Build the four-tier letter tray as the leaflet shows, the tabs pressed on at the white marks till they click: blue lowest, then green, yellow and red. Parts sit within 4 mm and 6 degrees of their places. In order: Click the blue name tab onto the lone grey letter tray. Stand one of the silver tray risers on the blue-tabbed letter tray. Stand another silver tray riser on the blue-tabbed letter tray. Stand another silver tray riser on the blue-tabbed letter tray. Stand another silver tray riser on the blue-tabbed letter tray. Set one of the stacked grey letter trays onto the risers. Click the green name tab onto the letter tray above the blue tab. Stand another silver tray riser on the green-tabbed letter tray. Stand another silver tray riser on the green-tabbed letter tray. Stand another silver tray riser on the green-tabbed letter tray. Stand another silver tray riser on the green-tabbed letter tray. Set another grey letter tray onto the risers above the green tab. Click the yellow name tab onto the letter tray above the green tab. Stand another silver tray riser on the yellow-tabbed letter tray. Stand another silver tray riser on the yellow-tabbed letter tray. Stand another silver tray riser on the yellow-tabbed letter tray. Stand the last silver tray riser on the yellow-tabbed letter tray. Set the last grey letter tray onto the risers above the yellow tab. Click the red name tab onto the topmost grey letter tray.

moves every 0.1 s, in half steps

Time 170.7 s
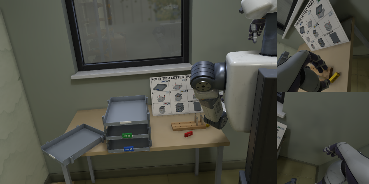C521 R661557559500600500528500596096t515488623i521606624m504606625r487607622l472604602e703560493 L621660556475597497563514424023t515472624i524434625m506434625r490460566l479461559e587641487

B500500478
hold
hold
hold
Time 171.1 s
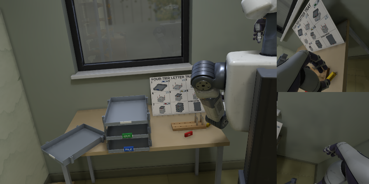C521 R666557557500600500532500595096t515488623i521606624m504606625r487607622l472604602e706560489 L626660555475597498560514421023t515472624i524434625m506434625r490460566l479461559e590641488

hold
hold
L498498499
L494498500498498499500
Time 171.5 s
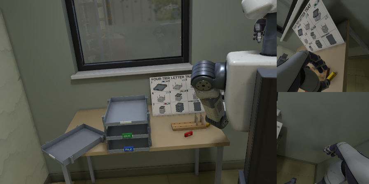C521 R666557557500600500532500595096t515488623i521606624m504606625r487607622l472604602e706560489 L626660555475597498560514421023t515472624i524434625m506434625r490460566l479461559e590641488

hold
hold
L500500500
hold
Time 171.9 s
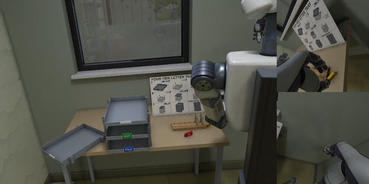C521 R666557557500600500532500595096t515488623i521606624m504606625r487607622l472604602e706560489 L625660555476597497561513422023t515472624i524434625m506434625r490460566l479461559e590641488

hold
L483516502498496499500
L467532506494492498500
L450546507490486497500
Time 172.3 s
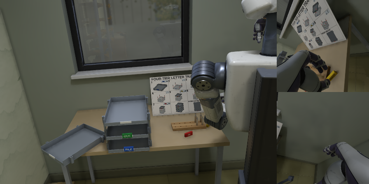C521 R666557557500600500532500595096t515488623i521606624m504606625r487607622l472604602e706560489 L622662555476597495563512423023t515472624i524434625m506434625r490460566l479461559e588642487

L444550509488484497500e465510505
L437552510488484497500e458510511
L435550511490484497500e453508514
L439554510490484497500e455506513
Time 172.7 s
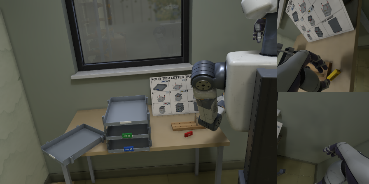C521 R666557557500600500532500595096t515488623i521606624m504606625r487607622l472604602e706560489 L608674557480597484572504431023t515472624i524434625m506434625r490460566l479461559e580644489

L448554509490486497500e459504512
L467550506492492498500e474504505
L485542502e488504499
L498524499
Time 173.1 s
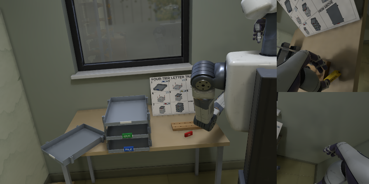C521 R666557557500600500532500595096t515488623i521606624m504606625r487607622l472604602e706560489 L602684558482596479576500435023t515472624i524434625m506434625r490460566l479461559e575645490

hold
hold
L500500500
hold
L500508500
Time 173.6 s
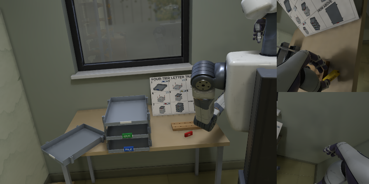C521 R666557557500600500532500595096t515488623i521606624m504606625r487607622l472604602e706560489 L603684558482596479576500435023t515472624i524434625m506434625r490460566l479461559e575645490

L501520496
L501528496t500495500i499505500m500505500
L501528498
L500520500t500495500i500505500m500505500
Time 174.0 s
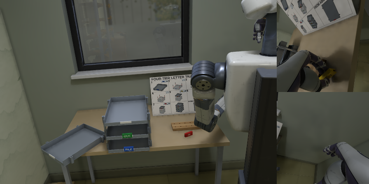C521 R666557557500600500532500595096t515488623i521606624m504606625r487607622l472604602e706560489 L603689557482596479576500435014t515468625i523439625m506438625r490460566l479461559e575646489

L500512500t500495500i500505500m500505500
Lt500495500i500505500m500505500
Lt500497500i500505500m500505500
Lt500496498i500502499m500501499
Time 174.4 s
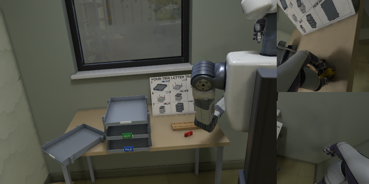C521 R666557557500600500532500595096t515488623i521606624m504606625r487607622l472604602e706560489 L603690557482596479576500435009t515466625i524442626m506442626r490460566l479461559e575646489

Lt501490496i499504498m500503497r500500498l500499499
Lt502484494i498505497m500505496r500500497l501500497
Li498506498m500507497r500500497l501499497
Li499507498r500500497
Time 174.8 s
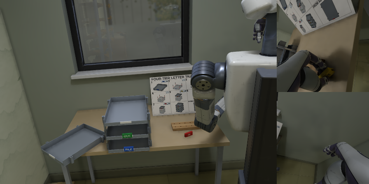C521 R666557557500600500532500595096t515488623i521606624m504606625r487607622l472604602e706560489 L603690557482596479576500435007t515464624i523442625m507442625r490460563l479460556e575646489

L500494500r500500497l501499498
L498472499r500500497l500500498
L497442497501502498500r500500497l500500498
L492414492501508498500e498504491
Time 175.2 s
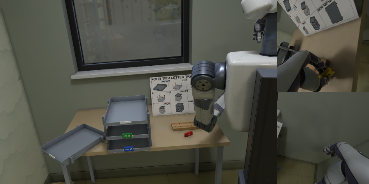C521 R666557557500600500532500595096t515488623i521606624m504606625r487607622l472604602e706560489 L602682557482596480575500434007t515464624i524442625m507442625r490460560l479460554e574646489

L486396484500512500500m499507497r500499497l500499498e527510464
L474392474499518502500e540514445
L463394467499524502500e535516441
L448400461501532502500r500499499l500499499e509518451
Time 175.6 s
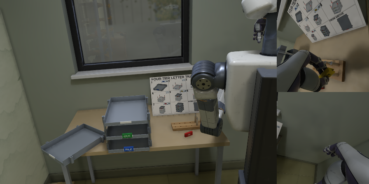C521 R666557557500600500532500595096t515488623i521606624m504606625r487607622l472604602e706560489 L597661552480596483565500424007t515464624i524442625m506442625r490459557l478459552e580648480

L438404460501536502500e490518460
L428414461501542502500e468516473
L420420466499548502500r500499499l500500499e455514482
L412428472499552502500e441512494
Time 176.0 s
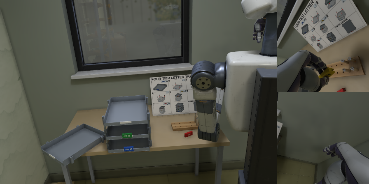C521 R666557557500600500532500595096t515488623i521606624m504606625r487607622l472604602e706560489 L582643545475596491538501408007t515464624i524442625m506442625r490458556l478458551e574652474

L406432480499552502500e434508505
L400442493499554502500
L398446503502554501500
L404452511502548501500e446492529
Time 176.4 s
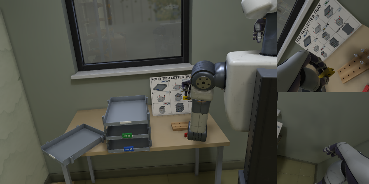C521 R666557557500600500532500595096t515488623i521606624m504606625r487607622l472604602e706560489 L564633544473596500506502400007t515464624i524442625m506442625r490458556l478458551e560652476

L412456517502542501500e498488537
L421460524500538500500e578476555
L426462527501534502500e646448580
L430468527499532502500e674404606
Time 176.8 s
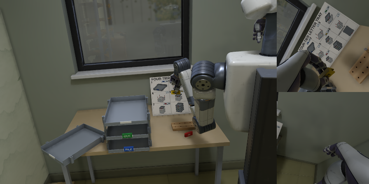C521 R666557557500600500532500595096t515488623i521606624m504606625r487607622l472604602e706560489 L547624548474596508479503402007t515464624i524442625m506442625r490458556l478458551e572647487

L429476532499534502500e649364628
L420482540499538502500e596336640
L426490542499536502500e542354617
L453498529499524502500e506412568
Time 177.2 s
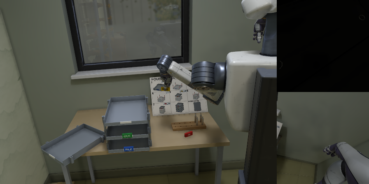C521 R666557557500600500532500595096t515488623i521606624m504606625r487607622l472604602e706560489 L531620556478596515454504411007t515464624i524442625m506442625r490458556l478458551e593619512

L478504513e493466525
hold
L501498502499500502500
hold
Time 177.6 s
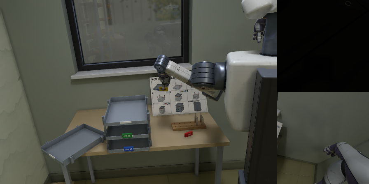C521 R666557556500600500532500595096t515488623i521606624m504606625r487607622l472604602e706560489 L529621557477596516452503412007t515464624i524442625m506442625r490458556l478458551e592615516

hold
hold
hold
L501500498 B500500503
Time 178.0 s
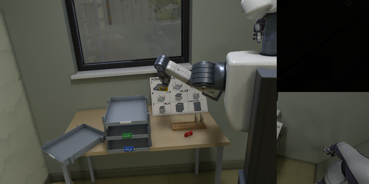C521 R666557557500600500531500595096t515488623i521606624m504606625r487607622l472604602e706560489 L529621557477596515452503412007t515464624i524442625m506442625r490458556l478458551e592615516

B500500513
B500500527
B500500541
B500500554
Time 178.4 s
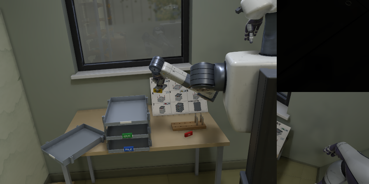C521 R653557561500600500523500597096t515488623i521606624m504606625r487607622l472604602e700560496 L517621550476596513460503408007t515464624i524442625m506442625r490458556l478458551e585615514

B500500563
B500500570
B500500573
Lt502487496i498508497r499499500 B500500573
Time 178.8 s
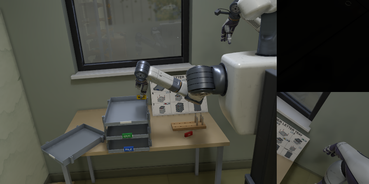C521 R621557568500600500502500600096t515488623i521606624m504606625r487607622l472604602e682560513 L491621528474596508480503402007t515464624i524442625m506442625r490458556l478458551e566615508

B500500571
B500500564
B500500554
B500500542
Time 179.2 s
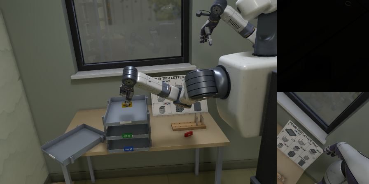C521 R596557568500600500485500599096t515488623i521606624m504606625r487607622l472604602e662560526 L474621507473596504496503400007t515465624i523442625m506442625r489457556l478458551e549615498

B500500528
B500500513
hold
hold
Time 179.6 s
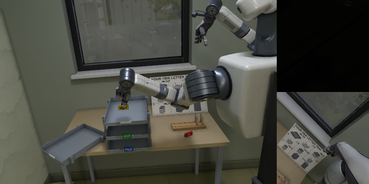C521 R588557567500600500480500598096t515488623i521606624m504606625r487607622l472604602e656560529 L469621500473596502502503400007t515465624i523442625m506442625r489457556l478458551e545615495

hold
hold
hold
L500518500e501520487
